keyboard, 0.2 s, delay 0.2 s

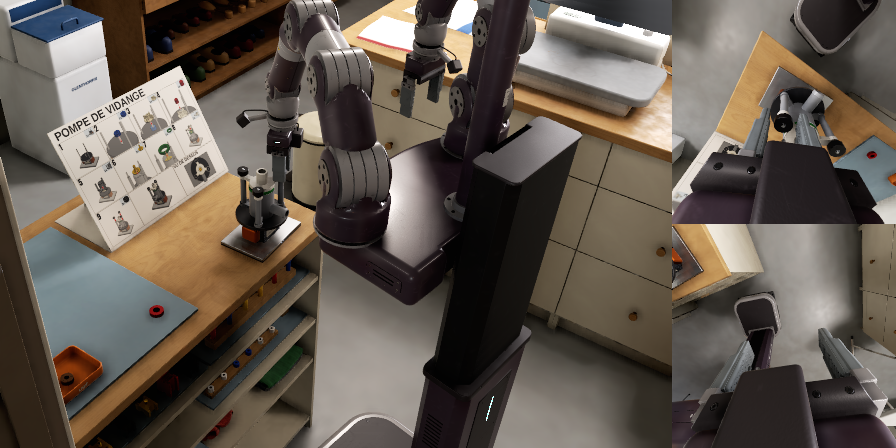R 247 850 1540, 0 100 0, 67 0 74, 94. L -66 989 1441, 0 100 0, -17 0 -98, 38. Base. Camera 1159, 4 62 78, 100 -6 0

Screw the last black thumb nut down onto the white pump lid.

L> d3 r30 s13
